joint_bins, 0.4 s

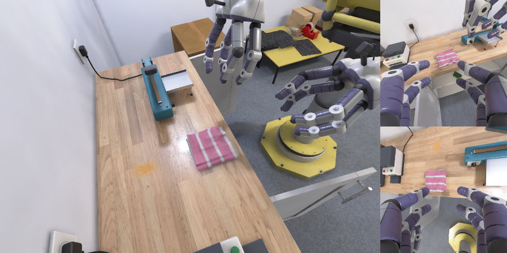R joints 132 38 -118 109 -81 62 -1, 758 -204 1073, 46 14 -88, -30 -91 -30, 80, tips 29 -53 234, 29 53 235, -29 53 234, -29 -53 235. L joints 86 40 -81 132 -143 68 -32, 705 31 1025, 75 -47 -47, -59 -79 -15, 80, tips 29 52 234, 29 -53 235, -29 -53 235, -29 53 235. Torso joints 530. Camera 1152 144 1469, -34 -51 -79, -76 64 -8

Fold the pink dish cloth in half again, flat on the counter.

done
